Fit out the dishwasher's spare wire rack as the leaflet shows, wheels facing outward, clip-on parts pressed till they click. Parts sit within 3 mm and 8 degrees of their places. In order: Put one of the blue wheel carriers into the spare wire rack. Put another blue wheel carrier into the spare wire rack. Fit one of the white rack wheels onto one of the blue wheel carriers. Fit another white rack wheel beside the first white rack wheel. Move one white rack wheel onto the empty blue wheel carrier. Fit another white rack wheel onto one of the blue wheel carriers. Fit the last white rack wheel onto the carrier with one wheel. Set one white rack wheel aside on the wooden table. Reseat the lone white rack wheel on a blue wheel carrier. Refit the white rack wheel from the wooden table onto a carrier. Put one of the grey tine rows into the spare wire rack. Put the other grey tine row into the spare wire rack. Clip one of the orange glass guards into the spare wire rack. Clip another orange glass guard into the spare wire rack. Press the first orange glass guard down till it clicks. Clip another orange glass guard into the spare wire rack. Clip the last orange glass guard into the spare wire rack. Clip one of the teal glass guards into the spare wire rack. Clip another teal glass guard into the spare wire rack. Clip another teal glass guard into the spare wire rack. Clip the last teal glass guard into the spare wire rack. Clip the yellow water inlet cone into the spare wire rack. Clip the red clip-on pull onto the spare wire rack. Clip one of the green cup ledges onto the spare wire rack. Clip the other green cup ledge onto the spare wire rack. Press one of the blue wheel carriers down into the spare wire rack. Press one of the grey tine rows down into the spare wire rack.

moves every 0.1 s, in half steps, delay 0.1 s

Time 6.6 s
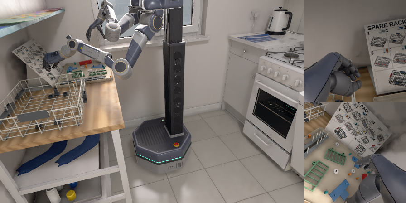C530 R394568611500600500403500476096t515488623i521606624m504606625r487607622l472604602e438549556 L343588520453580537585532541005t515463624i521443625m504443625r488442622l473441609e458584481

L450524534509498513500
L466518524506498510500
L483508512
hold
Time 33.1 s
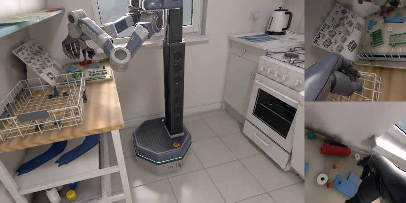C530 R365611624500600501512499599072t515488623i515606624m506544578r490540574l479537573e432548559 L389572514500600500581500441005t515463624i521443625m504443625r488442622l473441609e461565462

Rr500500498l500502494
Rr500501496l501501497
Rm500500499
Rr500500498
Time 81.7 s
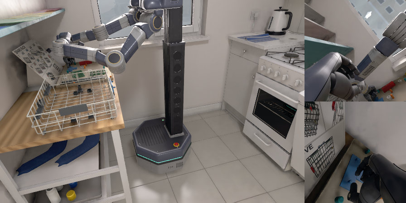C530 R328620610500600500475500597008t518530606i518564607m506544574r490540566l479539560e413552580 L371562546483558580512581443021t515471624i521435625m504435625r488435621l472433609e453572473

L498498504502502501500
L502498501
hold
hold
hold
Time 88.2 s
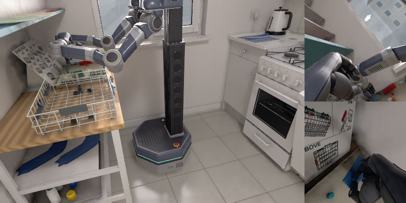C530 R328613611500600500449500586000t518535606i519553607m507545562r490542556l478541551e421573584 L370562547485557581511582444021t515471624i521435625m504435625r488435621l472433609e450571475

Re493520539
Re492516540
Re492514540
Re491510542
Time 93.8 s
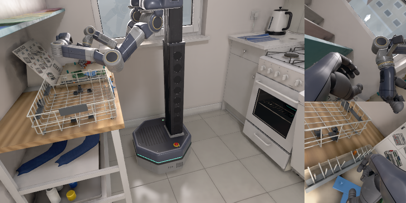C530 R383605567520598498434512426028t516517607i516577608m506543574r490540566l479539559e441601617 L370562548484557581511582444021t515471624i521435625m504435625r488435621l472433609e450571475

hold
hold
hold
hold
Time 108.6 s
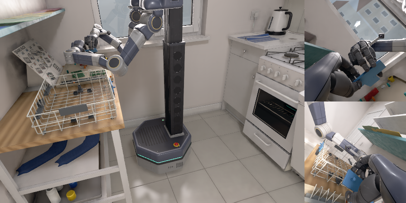C530 R395579574496580440502440420048t515515624i524579626m506578625r490540565l478540558e449604622 L382578569494557582501582443002t515464624i521447626m504448624r487450622l472451610e452580483

R534462527
R539464525
R534472521e498498514
R521486512e498498513
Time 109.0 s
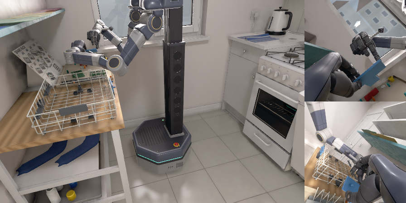C530 R400572580495580440502440420048t515515624i524579626m506578625r490540566l479539559e447604623 L382578569494557582501582443002t515464624i521447626m504448624r487450622l472451610e452580483

Re497498505 Lt500486495
hold
hold
R501500503503504499500 L502490487
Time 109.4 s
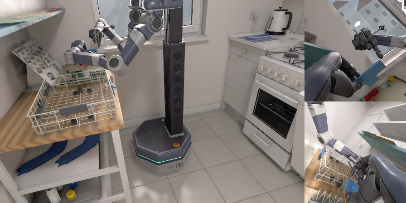C530 R403570581496580440502440420048t515515624i524579626m506578625r490540566l479539559e447604625 L382578569494557582501582443002t515464624i521447626m504448624r487450622l472451610e452580483

R497504505505510498500t500501500i500499500 L504482473
R493508510509516495500 L505474458500498500500
R489512513510520494500m500499500 L507470448499494497500
R488512516512522494500 L510476438497484496500e535498459
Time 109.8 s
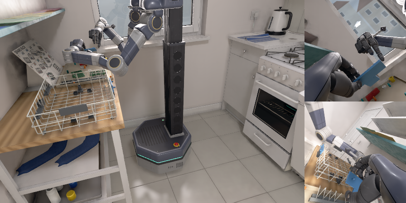C530 R401571583493582443496443418047t515515624i524578626m506578625r490540566l479539559e448604625 L382575564494557582501582443002t515464624i521447626m504448624r487450622l472451610e453580481

R487512518512524494500t500501500i499499500 L513486435494474495500e554506453
R488512516512524494500 L516490439493468492500e563512457
R489512514512522494500 L515488441493468492500e563510461
R489512514512522494500 L513490440495468493500e561506465
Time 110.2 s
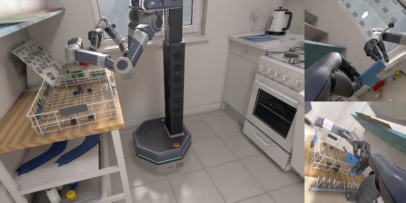C530 R398574587488587452479450416046t515516624i523577626m506577625r490540566l479539559e449604626 L384571550482561577515579441002t515464624i521447626m504448624r487450622l472451610e464581471

R488512516512522494500 L513492442495468493500t499486495e561502470
R488512516512522494500 L513492442493468492500e558498472
R488510516511524496500t500501500i500499500m500499500 L513490442493468492500e556494471
R488510516511524496500 L514490443493468492500e556490471
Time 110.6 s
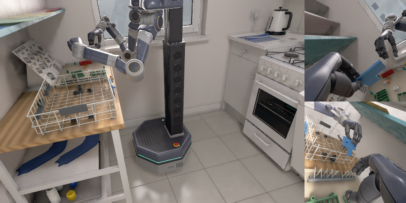C530 R395577590485591462462459417046t515516624i523577626m506577625r490540566l479539559e450604626 L386570536468566568534575443002t515464624i521447626m504448624r487450622l472451610e478581464

R489510514512522494500 L514492443493468492500e555484473
R489512514512522494500 L513492442492468494500e553480472
R488514516512522494500 L511490441492468494500e551474473
R486516515510522494500 L509492440493468492500e546470473
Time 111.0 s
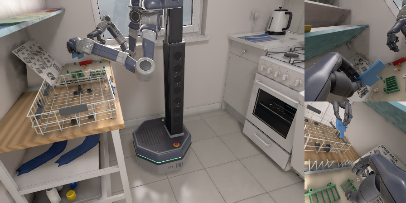C530 R392580594483595472447468422044t516517624i523576626m506577625r490540566l479539559e451605626 L388568523456571555551570450002t515464624i521447626m504448624r487450622l472451610e490578458

R484518515510524494500 L504494442495468493500e541466475
R481524511508524493500 L496500443495468493500
R477528507506524492500 L493504441493468492500
R475532506506524492500 L489506439493468492500
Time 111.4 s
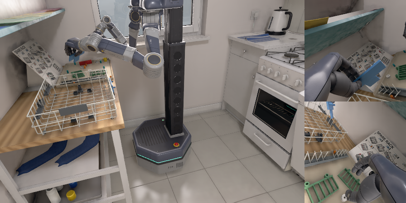C530 R388585597484597482432476431044t516517624i523576626m506577625r490540566l479539559e452605625 L388567509449576540566565462002t515464624i521447626m504448624r487450622l472451610e499571453

R475532506506524492500 L488506441493466492500
R477534507506522492500 L488506441493466492500
R477534507506522492500i500499500m500499500 L488504441492468494500
R478532505505524494500 L485506439492468494500
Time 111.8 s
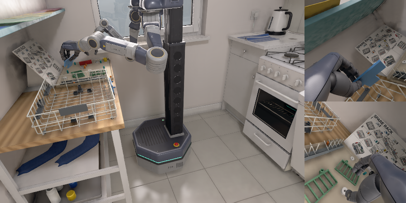C530 R382592599489599489419484443044t516517624i523576626m506577625r490540566l479539559e454606624 L385569495446581522578558476002t515464624i521447626m504448624r487450622l472451610e503565450

R478530505505524494500 L484508437493466492500
R475532506504524491500 L485510439493466492500
R474532508504524491500 L485510439493466492500e480512506
R477532507506524492500t499501500 L484510441493468492500e474508503
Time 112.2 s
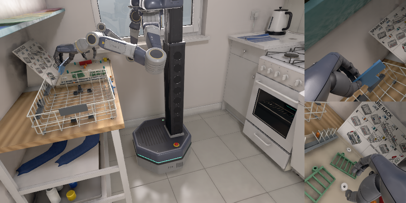C530 R377599600494600494410492458043t516517624i523575626m506576625r490540566l479539559e455606623 L381572480447585504584553493002t515464624i521447626m504448624r487450622l472451610e501566451

R478532505505522494500 L483506443492470494500e472506502
R482526505505518494500 L487504454494474495500e476506504
R489518504504514495500 L491502467495480496500r501504498e481502502
R496508503 L492502480497490496500e485498499
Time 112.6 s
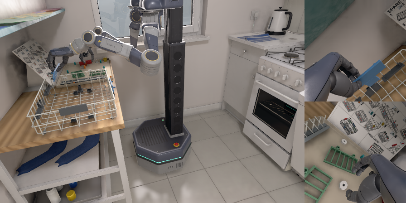C530 R372606601499600499404499473042t515518624i523575626m506576625r490540566l479539559e453606622 L378574467452587489587549510002t515464624i521447626m504448624r487450622l472451610e495568451

R501502503500502500500 L490500489499496497500e484492497
L484500488500500496500e480484495
L477502484503500495500e475480492
L473502483503500495500
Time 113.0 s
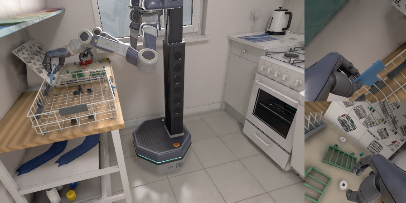C530 R371607601500600500403500476042t515518624i523575626m506576625r490540566l479539559e453606622 L375574463456589486588546514001t515464624i521447626m504448624r487450621l472451610e492566451

L475500483501500494500
L486498491
L498498499
hold
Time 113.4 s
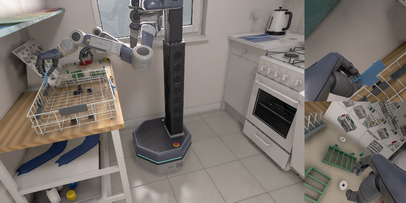C530 R371607601500600500403500476042t515518624i523575626m506576625r490540566l479539559e453606622 L370575460460591487590542515001t515464624i521447626m504448624r487451621l472451610e487562449

hold
hold
hold
R499500502 L501500503
L500500504
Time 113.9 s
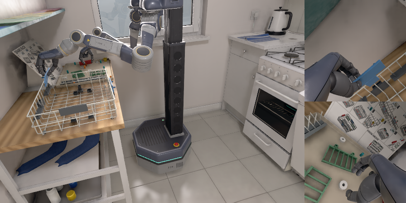C530 R371607601500600500403500476042t515518624i523575626m506576625r490540566l479539559e453606622 L370575460459590487589542515001t515464624i521447626m504448624r487451621l472451610e487562450

R501500503
hold
hold
hold
L491500496502500496500
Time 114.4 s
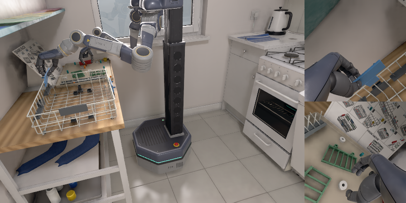C530 R371608601500600500403500476042t515518624i523575626m506576625r490540566l479539559e453606622 L370575460459590487589542515001t515464624i521447626m504448624r487451621l472451610e487562450

L478502490503500495500
L471502486503500495500
L470502483503500495500
L472500480501500494500
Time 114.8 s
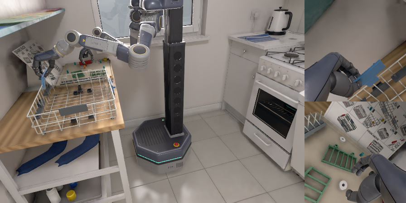C530 R371608601500600500403500476042t515518624i523575626m506576625r490540566l479539559e453606622 L366576458463592489591539515001t515464624i521447626m504448624r487451621l472451610e483560450

L472500480501500494500e468474502
L473500483503500495500e468474502
L473502483503500495500
L475506483502500492500
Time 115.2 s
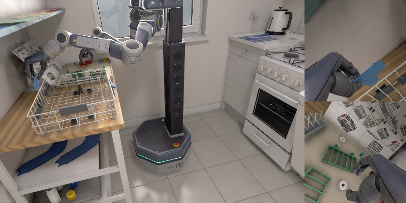C530 R371608601500600500403500476042t515518624i523575626m506576625r490540566l479539559e453605622 L359577453467594490593534516001t515464624i521447626m504448624r487451621l472451610e476555450

L475506488503500488500
L481512493505500485500
L486514498504500482500
L488516497505500480500
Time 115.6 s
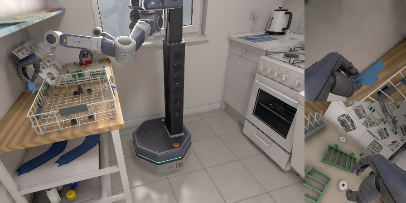C530 R371608601500600500403500476042t515518624i523575626m506576625r490540566l479539559e453606622 L354579450476597493595525516001t515464624i521447626m504448624r487451621l472451610e468551452

L488516497505500480500
L494522499505500485500
L499526502502500492500
L502524501
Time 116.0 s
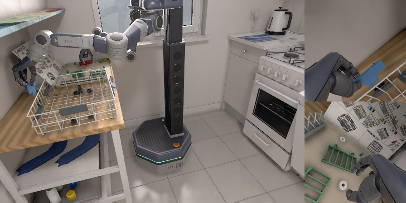C530 R371608601500600500403500476042t515518624i523575626m506576625r490540566l479539559e453606622 L352584450490599498598511517001t515464624i521447626m504448624r487451621l472451610e460548456

L504516502501498498500
L504508502
L504502502500500500500
hold
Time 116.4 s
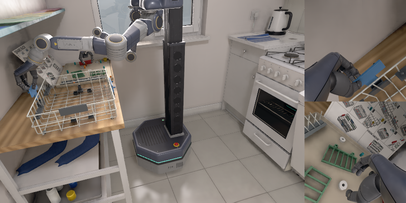C530 R371608601500600500403500476042t515518624i523575626m506576625r490540566l479539559e453606622 L352588450492600498598508518001t515464624i521447626m504448624r487451621l472451610e460550456

hold
hold
hold
L502496501
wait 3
L504500502
L504504502501502498500
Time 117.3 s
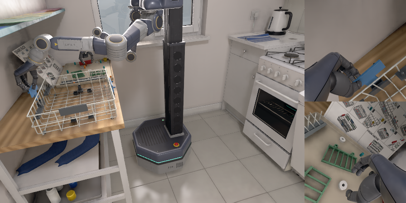C530 R371608601500600500403500476042t515518624i523575626m506576625r490540566l479539559e453606622 L352588450492600498598509518001t515464624i521447626m504448624r487451621l472451610e460550456

L504506502503502499500
L504506502
L504502502500502500500
L504498502500502500500
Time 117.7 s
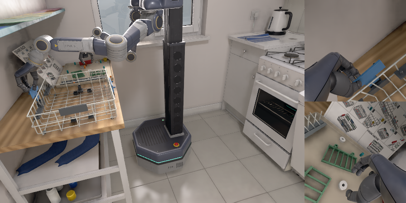C530 R371608601500600500403500476042t515518624i523575626m506576625r490540566l479539559e453606622 L352590450492600499598508517001t515464624i521447626m504448624r487451621l472451610e460551456

L503498504
hold
Lt498486495i500508497m501502499r501503499
hold
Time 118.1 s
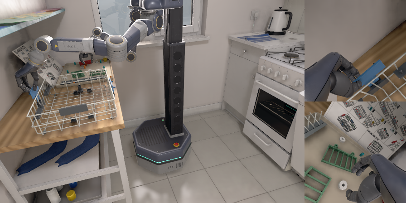C530 R371608601500600500403500476042t515518624i523575626m506576625r490540566l479539559e453606622 L352590450492600499598508516001t515464624i521447626m504448624r487451621l472451610e460551456

hold
L501498503
L501500503
L503504504
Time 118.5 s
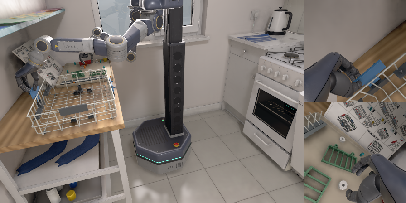C530 R371608601500600500403500476042t515518624i523575626m506576625r490540566l479539559e453606622 L352590450492600499598508516001t515464624i522447626m505448624r488450622l472451610e460551457

L504506502
L504506502
L502508501
L501508503e497498501
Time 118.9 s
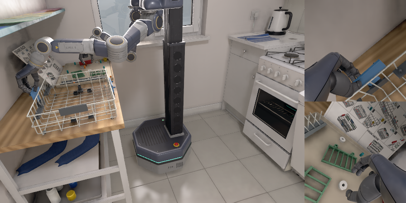C530 R371608601500600500403500476042t515518624i523575626m506576625r490540566l479539559e453606622 L352592450492600500598508516001t515464624i522447626m505448624r488450622l472451610e460552457

L501506503
hold
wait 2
Lt499487495
L503500504
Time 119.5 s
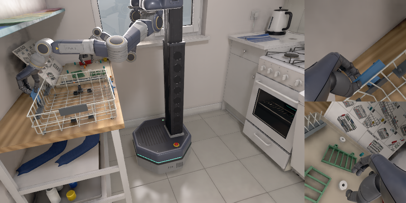C530 R371608601500600500403500476042t515518624i523575626m506576625r490540566l479539559e453606622 L352593450492600499598508516002t515464624i522447626m505448624r488450622l472451610e460552456

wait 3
L502496501
L502492501
L500492500
L501494498
